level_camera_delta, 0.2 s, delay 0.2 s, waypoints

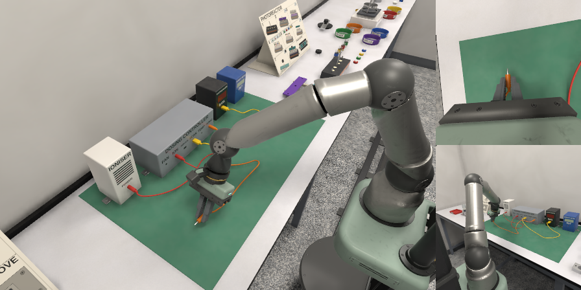R -43 676 448, -27 90 -33, -77 0 63, 11. Base. Camera 1525, 0 68 74, 100 0 0

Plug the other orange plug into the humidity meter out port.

R517491550500514500489 B500499500
